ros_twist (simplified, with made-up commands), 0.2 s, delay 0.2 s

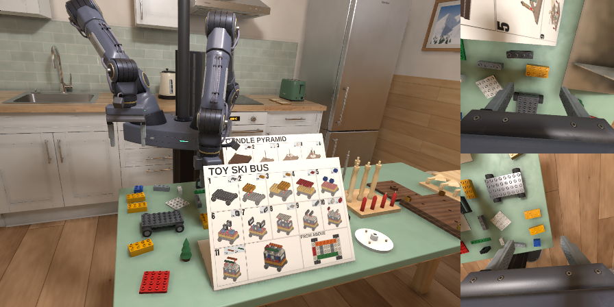R 445 -52 1007, -1 0 -100, 33 -94 0, 82. L 482 220 886, 2 -1 -100, 89 46 1, 82. Base. Camera 1252 353 1298, -94 -8 -34, -11 99 6

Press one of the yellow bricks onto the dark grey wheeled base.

right_twist: {linear: {x: 0.005, y: 0.028, z: -0.269}, angular: {x: -0.01, y: 0.03, z: 0.17}}
right_gripper: {position: 0.082}
left_twist: {linear: {x: -0.005, y: 0.000, z: -0.112}, angular: {x: 0.03, y: 0.01, z: -0.07}}
left_gripper: {position: 0.082}
cmd_vel: {linear: {x: 0.000, y: 0.000}, angular: {z: 0.00}}
